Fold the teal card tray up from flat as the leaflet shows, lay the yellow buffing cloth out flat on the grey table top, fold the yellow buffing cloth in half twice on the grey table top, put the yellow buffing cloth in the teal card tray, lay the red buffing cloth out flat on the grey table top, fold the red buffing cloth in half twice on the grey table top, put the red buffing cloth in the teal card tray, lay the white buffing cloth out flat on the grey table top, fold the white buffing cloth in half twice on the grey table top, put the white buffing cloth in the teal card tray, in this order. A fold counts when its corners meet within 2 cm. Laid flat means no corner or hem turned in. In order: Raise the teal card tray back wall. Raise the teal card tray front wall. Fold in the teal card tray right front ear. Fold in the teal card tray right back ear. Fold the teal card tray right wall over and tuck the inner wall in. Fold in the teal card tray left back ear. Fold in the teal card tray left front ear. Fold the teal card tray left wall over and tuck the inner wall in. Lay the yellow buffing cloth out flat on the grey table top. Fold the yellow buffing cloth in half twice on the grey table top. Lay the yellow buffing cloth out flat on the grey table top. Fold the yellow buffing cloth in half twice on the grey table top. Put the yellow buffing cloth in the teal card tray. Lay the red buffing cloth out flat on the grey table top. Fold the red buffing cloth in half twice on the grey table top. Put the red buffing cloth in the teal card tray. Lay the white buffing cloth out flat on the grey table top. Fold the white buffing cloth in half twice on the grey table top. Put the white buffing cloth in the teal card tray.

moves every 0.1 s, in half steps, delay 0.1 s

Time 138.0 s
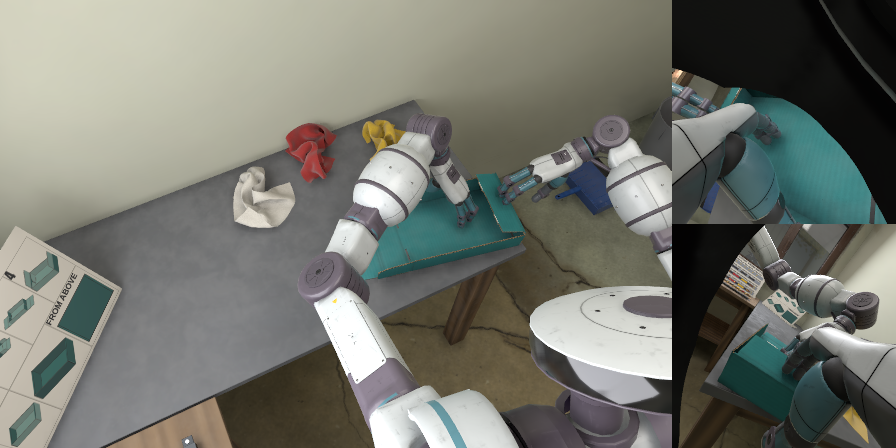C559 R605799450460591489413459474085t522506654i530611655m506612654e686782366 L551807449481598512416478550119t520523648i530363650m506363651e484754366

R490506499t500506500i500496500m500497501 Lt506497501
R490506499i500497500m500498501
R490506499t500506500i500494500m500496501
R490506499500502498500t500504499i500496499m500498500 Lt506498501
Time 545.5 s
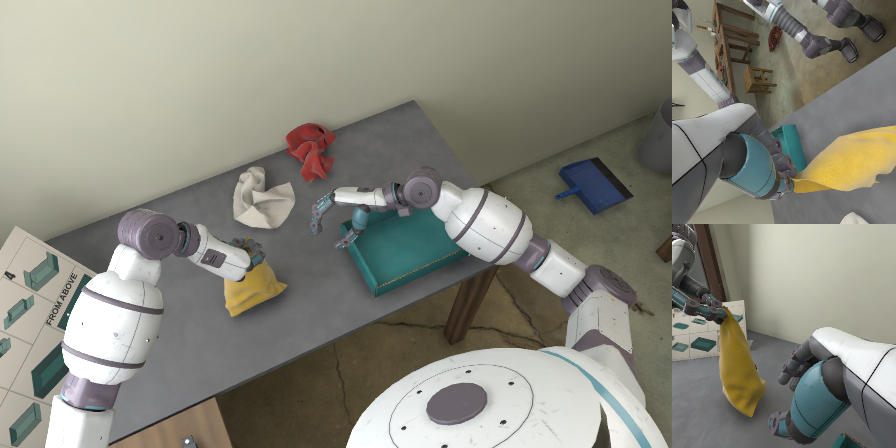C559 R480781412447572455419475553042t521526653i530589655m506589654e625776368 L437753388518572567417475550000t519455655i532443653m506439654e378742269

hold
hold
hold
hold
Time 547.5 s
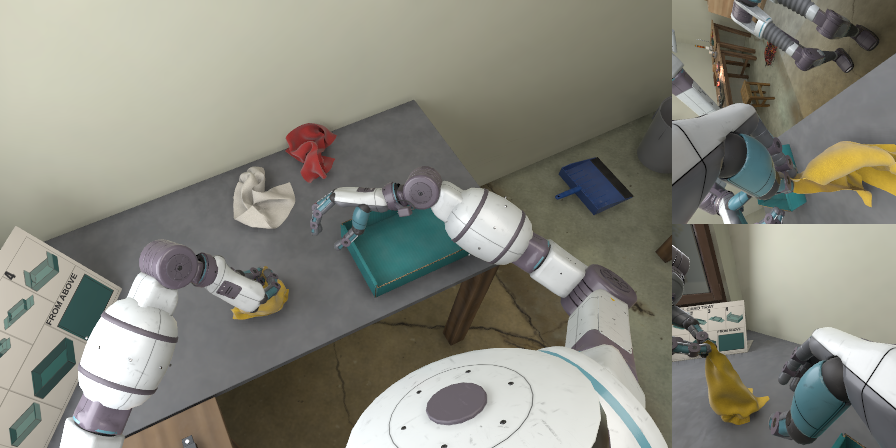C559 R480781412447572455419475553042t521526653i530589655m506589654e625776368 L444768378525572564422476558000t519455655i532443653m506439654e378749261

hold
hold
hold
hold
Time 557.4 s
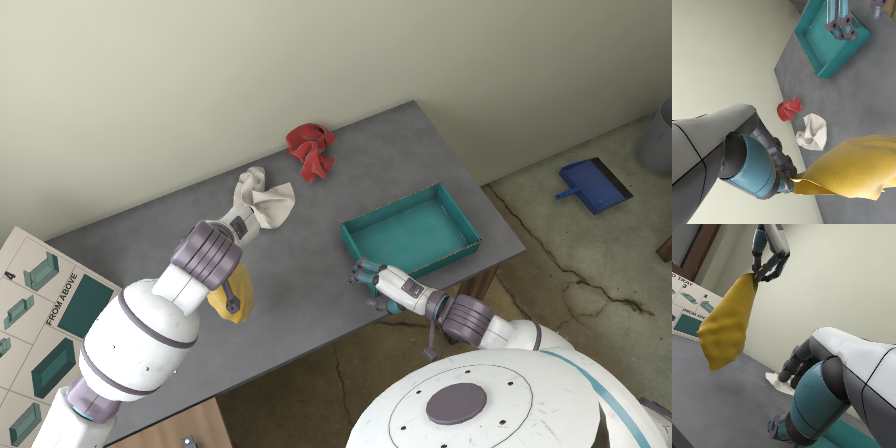C559 R501787378442575531445435553051t521523653i530593655m506594655e645798298 L426730384439573530440483422000t519455655i532443653m506438654e375730273

R505504482507506499500 L501494503500470500500
R504504489505504498500 L502494501500470500500
R501506489504504500500 L505498498502472501500
R499506493504504500500 L508500498502472501500
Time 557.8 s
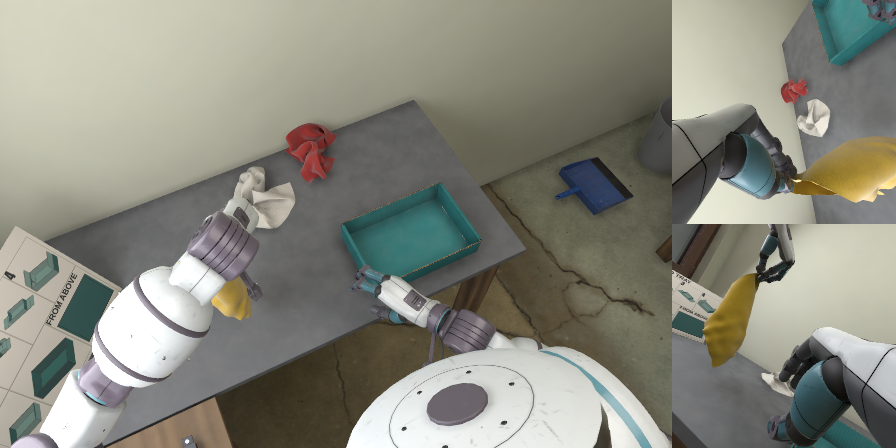C559 R502788375443574536446433551052t521522653i530594655m506595655e644800290 L426729384435573518456483412000t519455655i532443653m506438655e377728279

R500506491503504499500 L509502496500470500500
R500504491502504501500 L509502496500470500500
R498504492504504502500 L509502496501470503500e511474533
R498506492504504500500t500499500 L507502495501470503500e503454529
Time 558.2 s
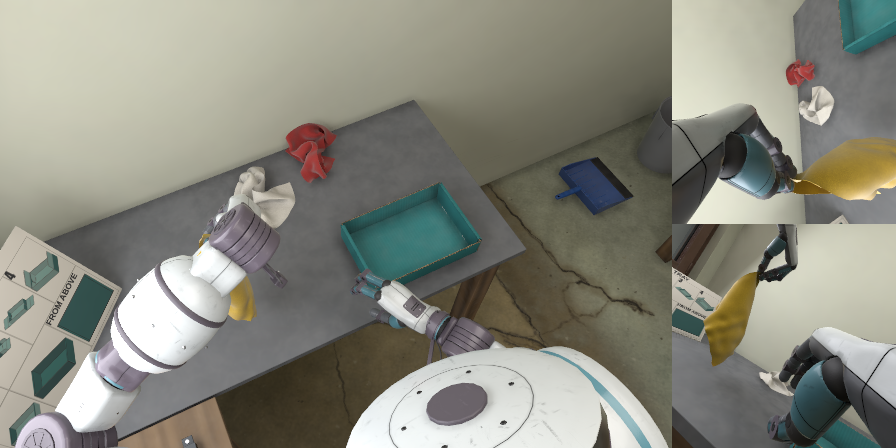C559 R502789373444572540449431551052t521522653i530594655m506595655e640802282 L428729382432573503478484404000t519454655i532443653m506438655e381726288

R500506491 L506500497500472500500e504448527
R500506491503502499500 L507502495500472500500e506454526
R499502493504504500500 L506498497502470501500e508450527
R499506493504504500500i500501500m500501500 L507504495500470500500e509452525
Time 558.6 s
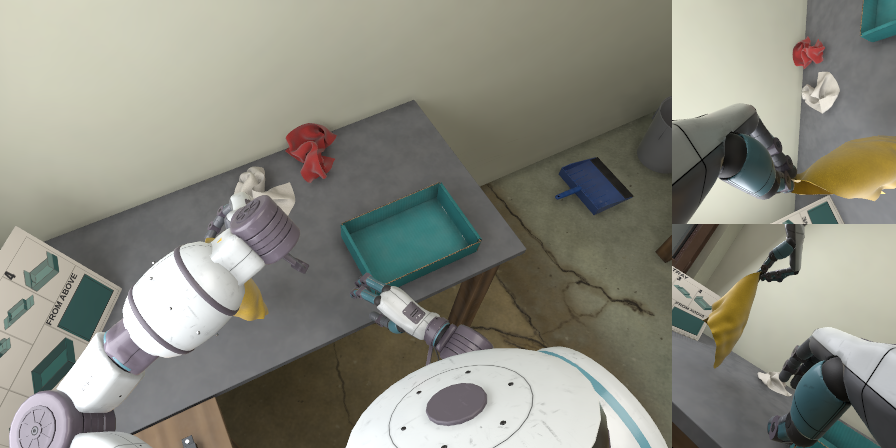C559 R502790372445571543449430551053t521521653i530594655m506595655e639802278 L429729381432573491497484401000t519454655i532443653m506438655e381718292

R498504492504504500500 L507502495501472498500e506436522
R498504492 L508500498501472498500e504410518
R500506491502504501500 L506502497500472500500e508398515
R500502491504504502500t500499500e489500469 L507498495502470501500e514398517
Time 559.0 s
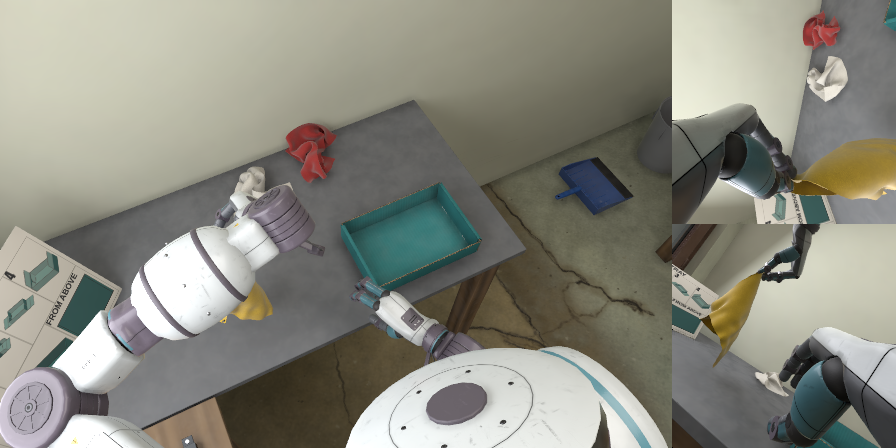C559 R501791370446570547451429550054t521521653i530595655m506596655e635804270 L431730379436573475520485403000t519454655i532443653m506438655e383699297

R501504489504504500500 L507500495501470498500e518406517
R501508489503504499500 L507502495501472498500e520416518
R500502491503504499500 L506496497501472498500e525420516
R498504492503504499500i500501500 L507500495501472498500e529428518
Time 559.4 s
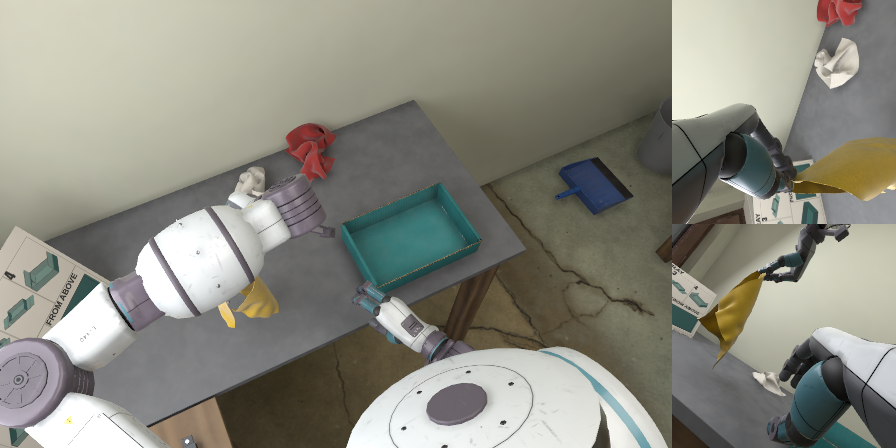C559 R502792368447569550453427550055t521520653i530595655m506596655e632804263 L432730377443573463540486410000t519454655i531444653m506438655e387680301

R499504493504504500500 L506502497501470498500e529436518
R500506491 L505500496503472499500e528442515
R501504494503502499500 L502502496502476501500e525456513
R500502496 L502502496500484500500e518472510
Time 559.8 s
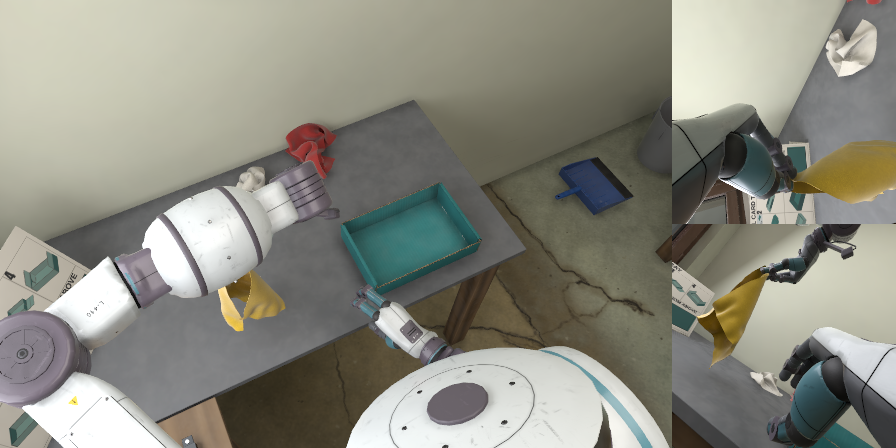C559 R502793367449568553454426549055t521520653i530596655m506596655e630803258 L434731376451574453557486419000t519454655i531444652m506437655e392670303

R499502497502502501500 L503500499500492500500
R499500502500500500500 L496500500500500500500
L498502499
hold
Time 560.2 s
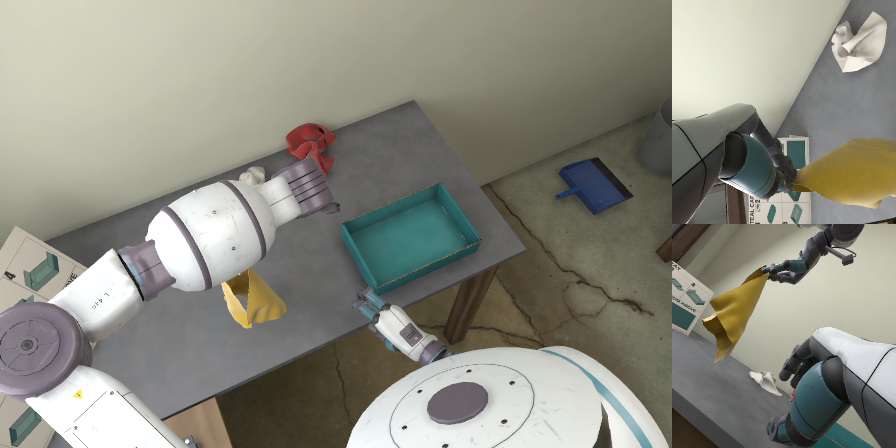C559 R502793366449567554454426549055t521520653i530596655m506596655e629803256 L434731376453573451561487422000t518454655i531445652m506437655e393668304

hold
hold
hold
hold
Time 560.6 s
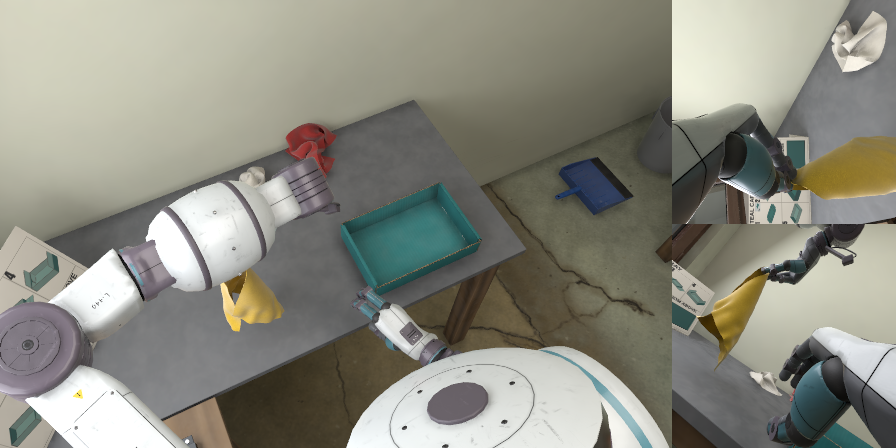C559 R502793366449567554454426549055t521520653i530596655m506596655e629803257 L434731376453573451561487422000t518454655i531445652m506437655e393668304

hold
hold
hold
hold
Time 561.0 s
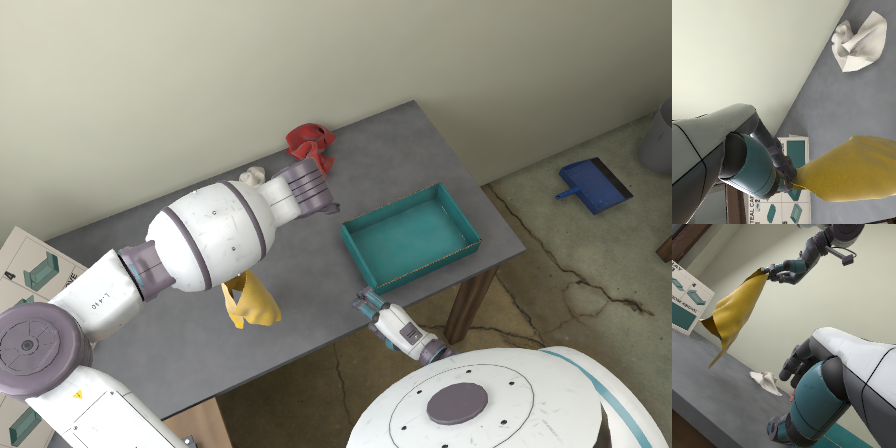C559 R502793366449567554454426549055t521520653i530596655m506596655e629803257 L434731376453573451561487422000t518454655i531445652m506437655e393668304

hold
hold
hold
hold
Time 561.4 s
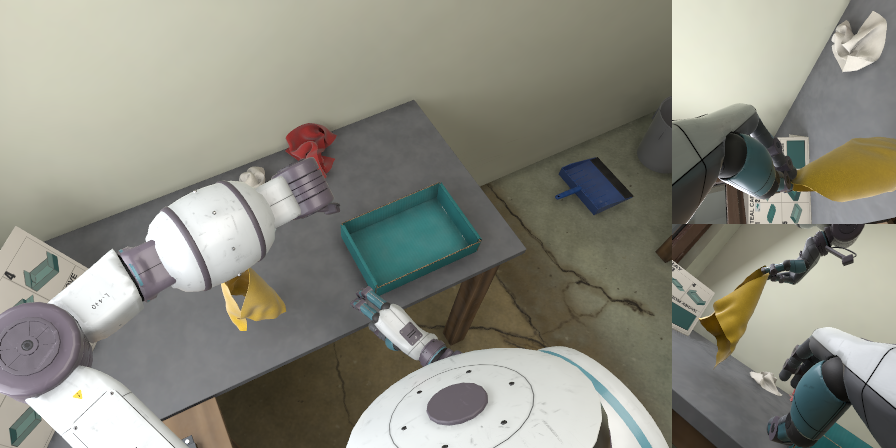C559 R502793366449567554454426549055t521520653i530596655m506596655e629803257 L434731376453573451561487422000t518454655i531445652m506437655e393668304

hold
hold
hold
hold
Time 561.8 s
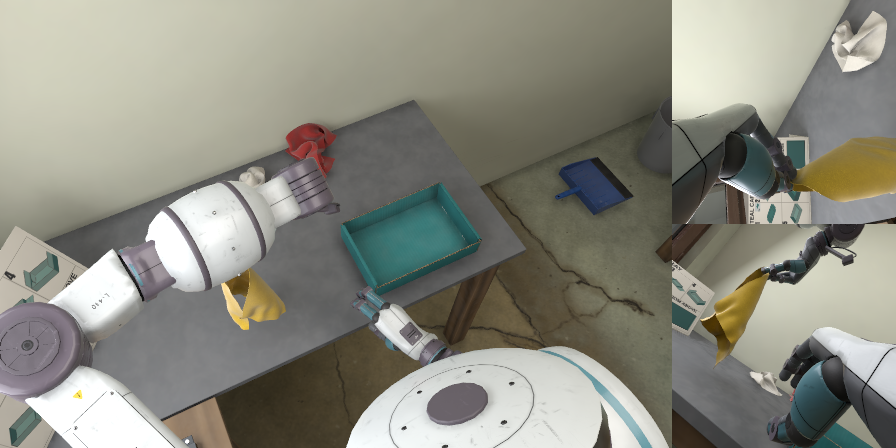C559 R502793366449567554454426549055t521520653i530596655m506596655e629803257 L434731376453573451561487422000t518454655i531445652m506437655e393668304

hold
hold
hold
hold
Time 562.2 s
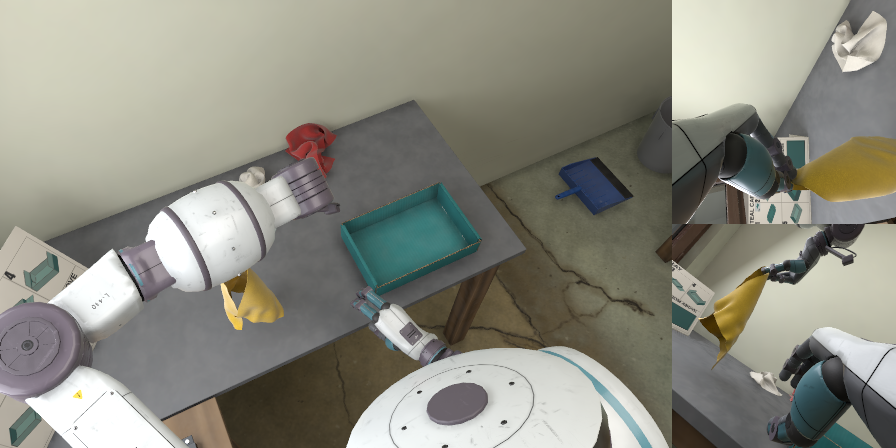C559 R502793366449567554454426549055t521520653i530596655m506596655e629803257 L434731376453573451561487422000t518454655i531445652m506437655e393668304

hold
hold
hold
hold
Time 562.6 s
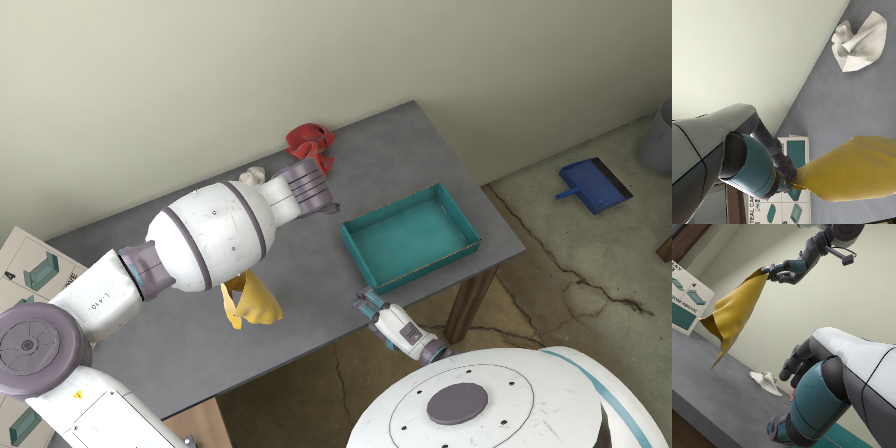C559 R502793366449567554454426549055t521520653i530596655m506596655e629803257 L434731376453573451561487422000t518454655i531445652m506437655e393668304

hold
hold
hold
hold
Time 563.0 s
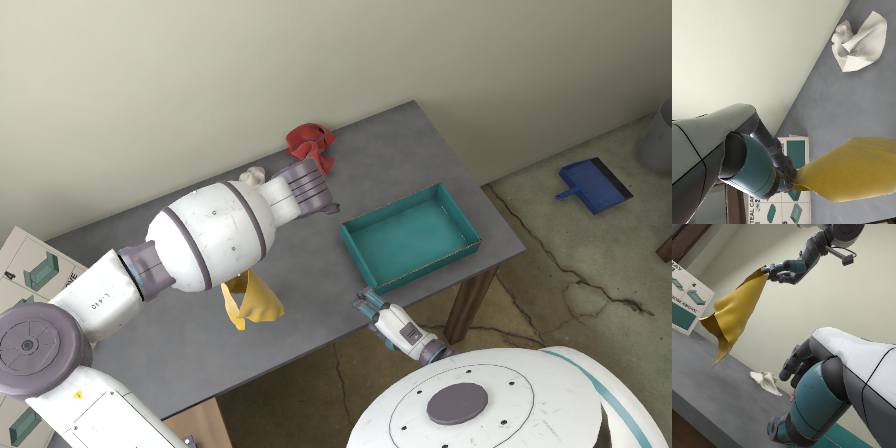C559 R502793366449567554454426549055t521520653i530596655m506596655e629803257 L434731376453573451561487422000t518454655i531445652m506437655e393668304

hold
hold
hold
hold
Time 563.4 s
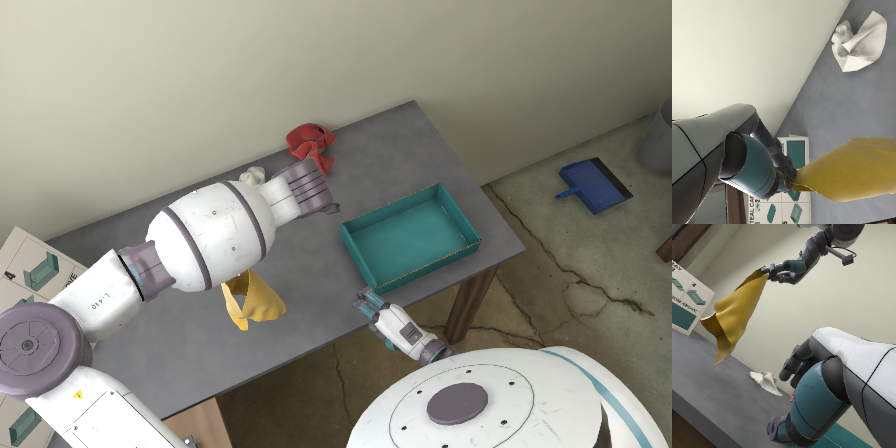C559 R502793366449567554454426549055t521520653i530596655m506596655e629803257 L434731376453573451561487422000t518454655i531445652m506437655e393668304

hold
hold
hold
hold
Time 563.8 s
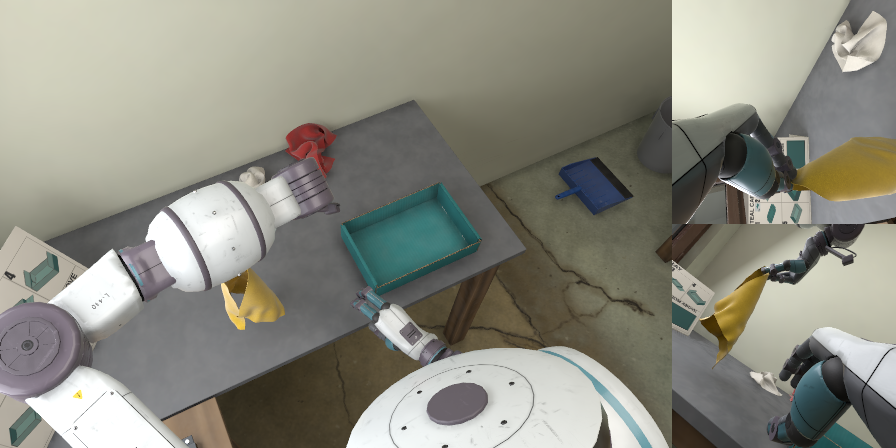C559 R502793366449567554454426549055t521520653i530596655m506596655e629803257 L434731376453573451561487422000t518454655i531445652m506437655e393668304

hold
hold
hold
hold
hold
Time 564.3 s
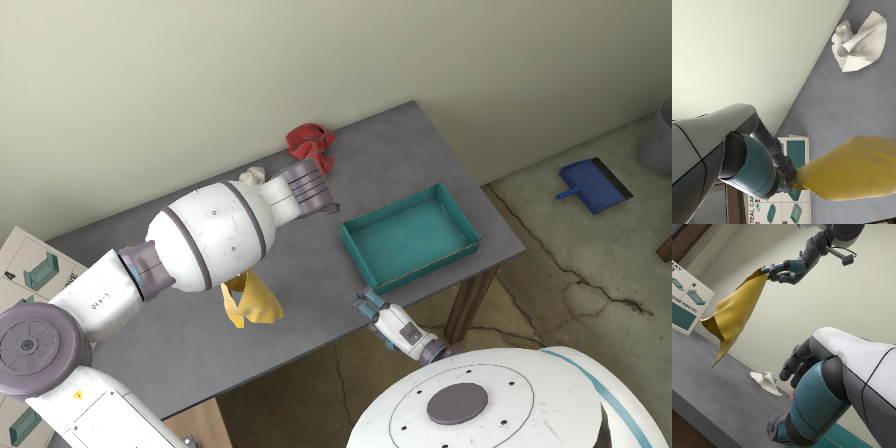C559 R502793366449567554454426549055t521520653i530596655m506596655e629803257 L434731376453573451561487422000t518454655i531445652m506437655e393668304

hold
hold
hold
hold
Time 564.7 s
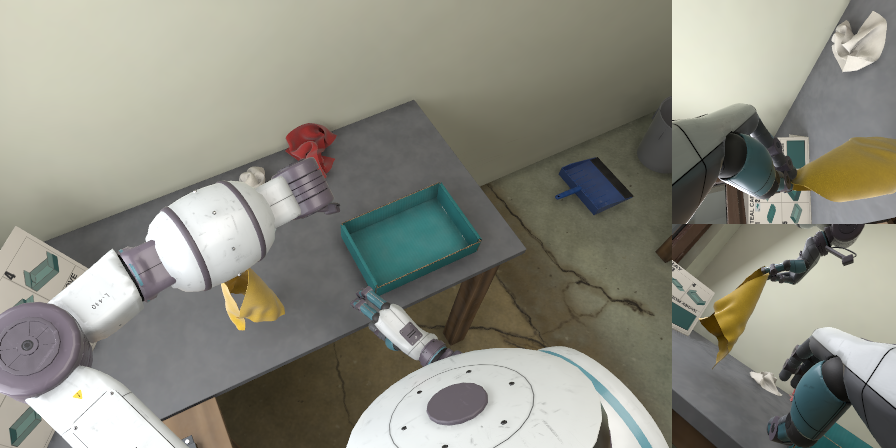C559 R502793366449567554454426549055t521520653i530596655m506596655e629803257 L434731376453573451561487422000t518454655i531445652m506437655e393668304

hold
hold
hold
hold
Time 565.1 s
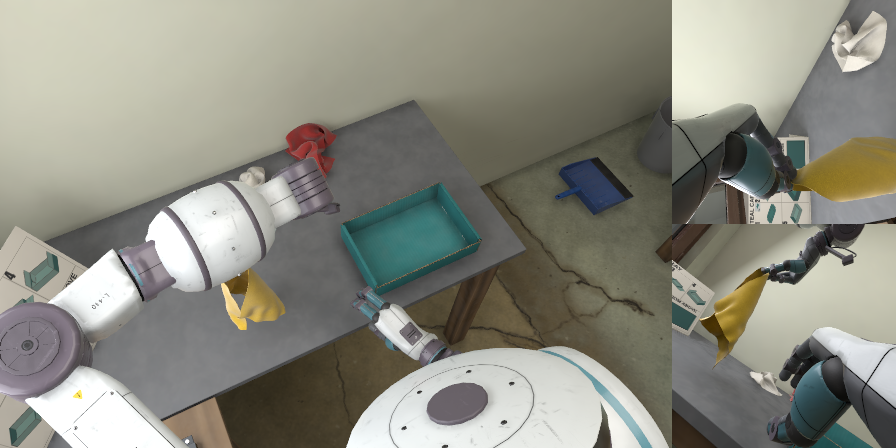C559 R502793366449567554454426549055t521520653i530596655m506596655e629803257 L434731376453573451561487422000t518454655i531445652m506437655e393668304

hold
hold
hold
hold
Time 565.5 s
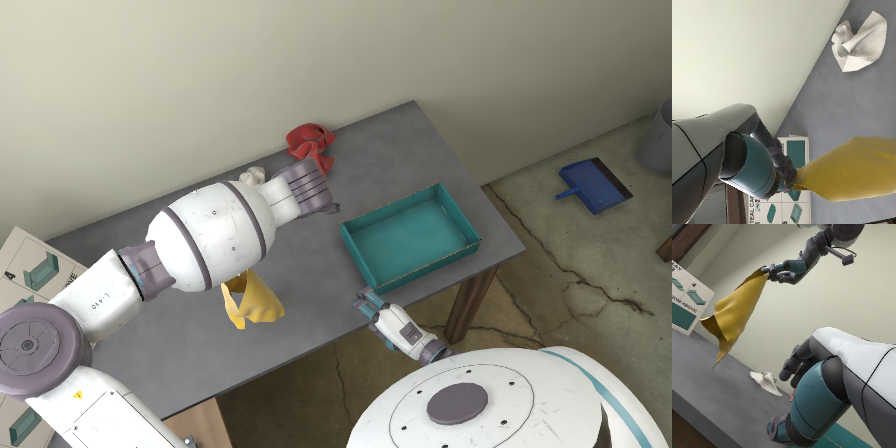C559 R502793366449567554454426549055t521520653i530596655m506596655e629803257 L434731376453573451561487422000t518454655i531445652m506437655e393668304

hold
hold
hold
hold
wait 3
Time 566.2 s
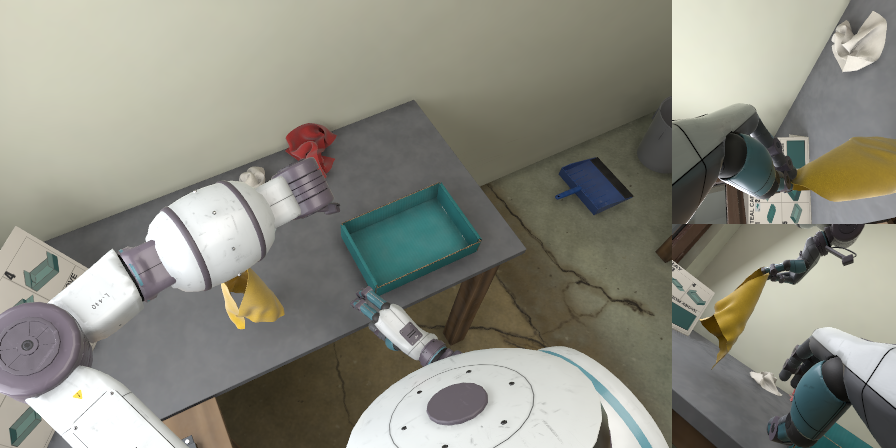C559 R502793366449567554454426549055t521520653i530596655m506596655e629803257 L434731376453573451561487422000t518454655i531445652m506437655e393668304

hold
hold
hold
hold
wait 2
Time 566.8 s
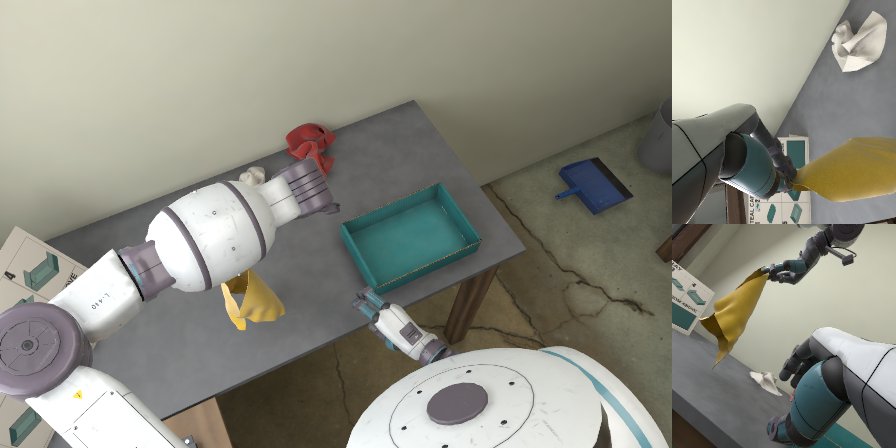C559 R502793366449567554454426549055t521520653i530596655m506596655e629803257 L434731376453573451561487422000t518454655i531445652m506437655e393668304

hold
hold
hold
hold
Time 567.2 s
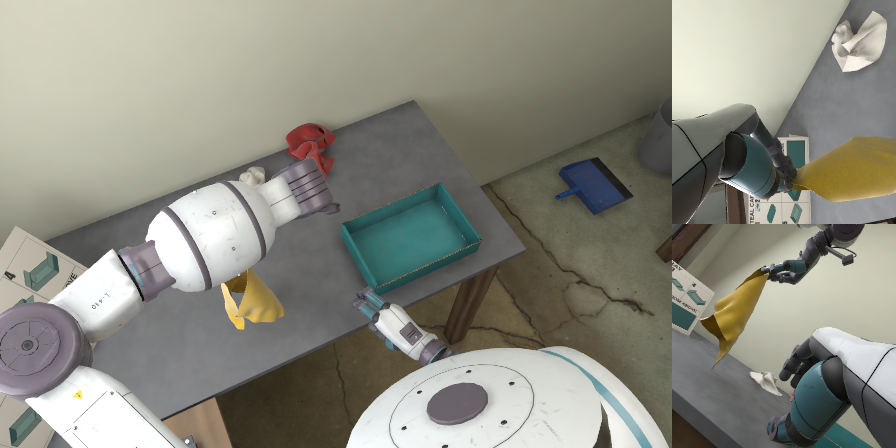C559 R502793366449567554454426549055t521520653i530596655m506596655e629803257 L434731376453573451561487422000t518454655i531445652m506437655e393668304

hold
hold
hold
hold
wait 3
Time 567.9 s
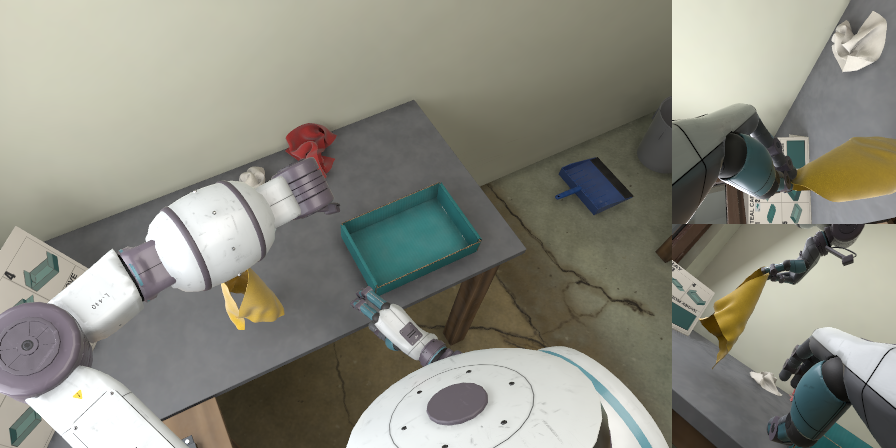C559 R502793366449567554454426549055t521520653i530596655m506596655e629803257 L434731376453573451561487422000t518454655i531445652m506437655e393668304

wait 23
L500506500504500502500e504490500
L502514501505500503500e508482502
L504524500508500507500e513474505
L504530500511498508500e519468508
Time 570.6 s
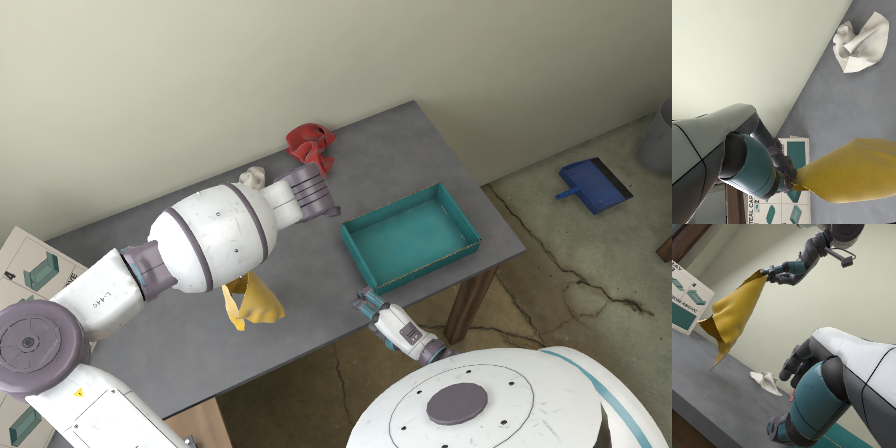C559 R502793366449567554454426549055t521520653i530596655m506596655e629803257 L434733376452574453561490422000t518454655i531445652m506437655e394666304

L504536500511498508500e524468511
L505532503511500508500e527464513
L505534503511500508500e530466516
L505532503513500509500e533466518
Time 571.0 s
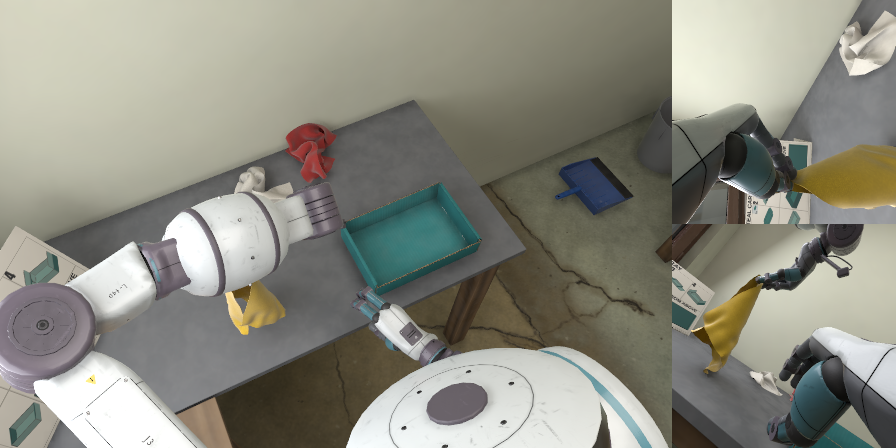C559 R502793366449567554454426549055t521520653i530596655m506596655e629803257 L435741376447574458562500422000t518453655i531445652m506437655e399660306

L502534501513498509500e532472520
L502534501511498508500
L503534504511500508500e516506520
L503538506511500508500
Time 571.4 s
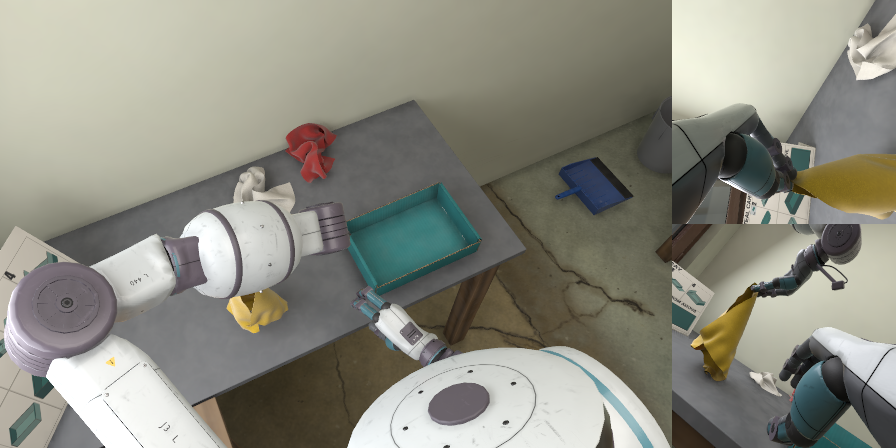C559 R502793366449567554454426549055t521520653i530596655m506596655e629803256 L435749377442574465563513423000t518453654i531446652m506437655e406656312

L505532516510500507500
L505530528
L504530534504500502500
L502530538504500502500
